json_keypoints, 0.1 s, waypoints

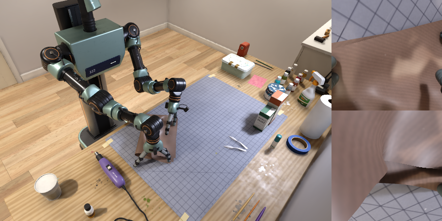R 687 -125 13, 9 -5 -99, 48 87 0, 126, tips 0 -89 138, 12 82 143, -12 72 145. L 607 64 49, 23 -39 -89, 44 -77 45, 124, tips 0 71 146, 12 -70 147, -12 -69 147. Camera 1114 -515 916, -49 52 -70, 70 71 4
{"right": {"points": [676.7, -119.9, 132.0, 652.1, -189.3, 12.4, 722.9, -61.5, 12.9], "thumb": [0.0, -89.3, 138.0], "index": [11.5, 81.8, 142.9], "middle": [-11.5, 71.9, 145.4]}, "left": {"points": [578.9, 111.2, 155.5, 638.3, 8.7, 81.2, 574.8, 119.8, 16.0], "thumb": [0.0, 71.2, 145.8], "index": [11.5, -69.9, 146.5], "middle": [-11.5, -69.1, 146.6]}}

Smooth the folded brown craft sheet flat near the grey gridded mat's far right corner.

{"right": {"points": [676.8, -118.2, 124.0, 649.8, -190.6, 6.7, 720.3, -62.7, 2.5], "thumb": [0.0, -88.9, 138.0], "index": [11.5, 78.2, 144.8], "middle": [-11.5, 69.3, 146.1]}, "left": {"points": [581.0, 111.9, 148.0, 639.0, 7.7, 74.2, 575.6, 120.4, 8.1], "thumb": [0.0, 70.8, 145.6], "index": [11.5, -70.2, 146.4], "middle": [-11.5, -74.1, 145.5]}}
